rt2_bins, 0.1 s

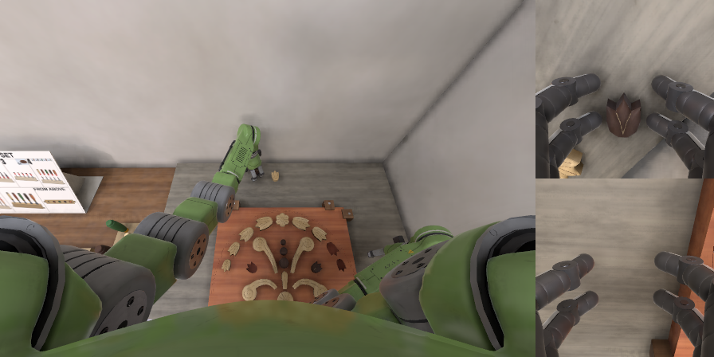R 199 -404 84, 0 0 -100, -6 100 0, 49, tips 18 -32 147, 18 32 147, -18 33 147, -18 -32 147. L 596 70 20, 0 0 -100, 83 56 0, 41, tips 18 29 146, 18 -28 146, -18 -28 146, -18 28 146. Base. Head 0 60. Camera 100 -1 835, 49 0 -87, 0 -100 0

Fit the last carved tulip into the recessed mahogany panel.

0 128 128 128 128 128 128 157 128 128 128 128 128 128 128 128 128 128 128 128 128 128 128 128 128 128 168 128 128 128 128 128 128 128 128 128 128 128 128 128 128 128 128 128
